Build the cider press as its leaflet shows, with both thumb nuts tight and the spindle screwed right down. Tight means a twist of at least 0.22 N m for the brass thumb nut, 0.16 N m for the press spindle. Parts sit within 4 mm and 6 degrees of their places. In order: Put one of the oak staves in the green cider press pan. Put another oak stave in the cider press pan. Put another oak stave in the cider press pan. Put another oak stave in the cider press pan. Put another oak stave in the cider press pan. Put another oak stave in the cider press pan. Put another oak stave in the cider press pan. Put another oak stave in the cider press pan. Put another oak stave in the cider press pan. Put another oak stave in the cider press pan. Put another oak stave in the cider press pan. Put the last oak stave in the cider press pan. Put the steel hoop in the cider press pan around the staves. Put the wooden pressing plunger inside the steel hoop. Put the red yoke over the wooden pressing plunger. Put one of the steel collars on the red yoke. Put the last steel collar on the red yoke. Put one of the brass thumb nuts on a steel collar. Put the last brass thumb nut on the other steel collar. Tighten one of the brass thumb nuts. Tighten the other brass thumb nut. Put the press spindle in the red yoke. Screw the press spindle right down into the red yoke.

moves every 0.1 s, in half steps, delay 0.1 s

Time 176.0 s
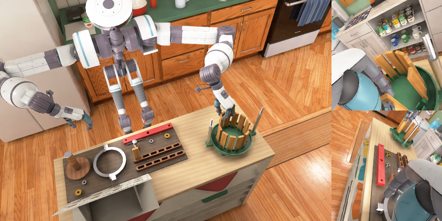C551 R371760441500600500600500501060t521518653i530598655m506598654e252715500 L563762454502600500426502568007t521457653i530430655m506429655e580726581

L499512498e500496500
L499516498501500502500
L499518498
L500522500
L500522500
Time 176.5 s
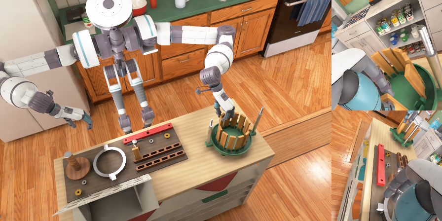C551 R371760441500600500600500501060t521518653i530598655m506598654e252715500 L563766454501600500426501568007t521457653i530430655m506429655e580726581

L500520500
L498512499
hold
hold
hold
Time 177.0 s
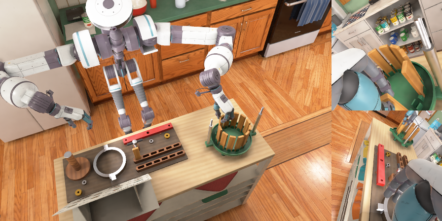C551 R371760441500600500600500501060t521518653i530598655m506598654e252715500 L563769454501600500426501568008t521457653i530430655m506429654e580728581

Lt502489497i499507498
Lt501496499i500502499m500501499
Lt500501500i500499500m500499500
hold
Lt500501500i500499500m500499500
L502502499t500501500m500499500
Lt500503500i500497500m500497500
Lt500505500i500494500m500495500
Lt501503500
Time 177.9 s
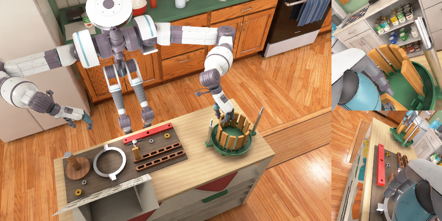C551 R371760441500600500600500501060t521518653i530598655m506598654e252715500 L563770454501600500426501568013t521460653i530428655m505426654e580728581

Lt501501500
hold
L500496500t500503500i500496500m500497500
L499486502t500503500
L499460502
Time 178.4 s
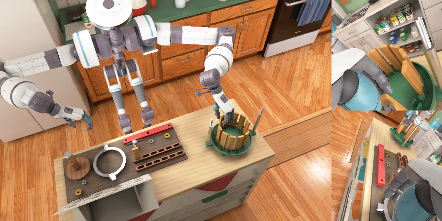C551 R371760441500600500600500501060t521518653i530598655m506598654e252715500 L563769454501600500426501568023t521464653i530421655m505421654e580728581

L496436501
L483428499500504500500
L460442497500508500500e499480482
Re500504500 L426466497500512500500e498486473
L397490497502512499500e497492461
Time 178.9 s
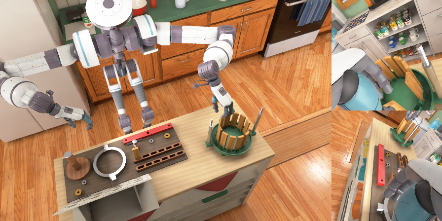C551 R371760441500600500600500501060t521518653i530598655m506598654e252715500 L558755454501600499429502570026t521465653i530419655m505419655e580724579

L379510498502512499500e496504451
L372510496501512502500e494506445
L368520497501512502500e491512436
L367512493501514502500e486508425
L366514485502514501500e479506408
